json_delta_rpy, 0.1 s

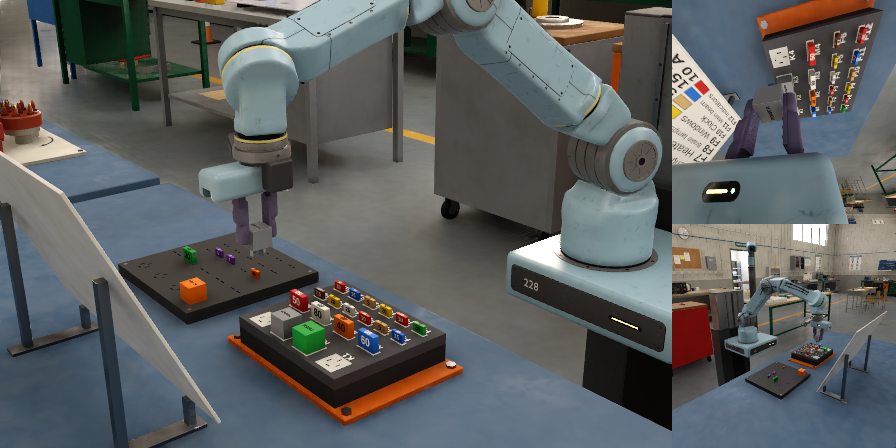R 687 -53 169, 0 -1 -100, -100 -1 0, 27. Base. Camera 1204 792 537, -56 -75 -35, -80 60 -2

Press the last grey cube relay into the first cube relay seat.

{"arm": {"position": {"x": -1.4, "y": 27.1, "z": -5.5}, "grip": 0.00}}
